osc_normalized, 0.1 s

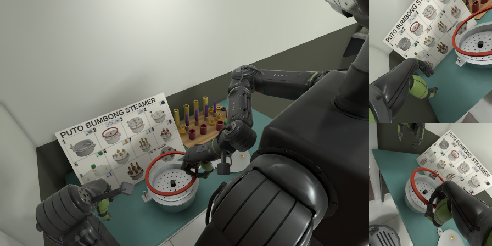R 288 107 953, 4 8 -100, 88 47 7, 0, tips 18 34 107, 19 53 108, 7 46 63, -10 43 56, -22 42 51. L 370 366 971, 0 0 -100, -93 36 0, 36, tips 15 -21 124, 24 -72 125, 7 -72 125, -10 -40 66, -21 -39 60. Base. Camera 11 356 1470, 61 -49 -62, -66 -75 -6

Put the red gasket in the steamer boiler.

[0.003, -0.005, -0.044, 0.002, 0.000, 0.006, 1.00, 0.000, 0.000, 0.000, 0.000, 0.000, 0.000, 0.000, 0.000, 0.000, 0.000, 0.000, 0.000, 0.000, 0.000, 0.000, 0.000, 0.000, 0.000, 0.000, 0.000, 0.000, 0.26, 0.000, 0.000, 0.000, 0.000, 0.000, 0.000, 0.000, 0.000, 0.000, 0.000, 0.000, 0.000, 0.000, 0.000, 0.000, 0.000, 0.000, 0.000]
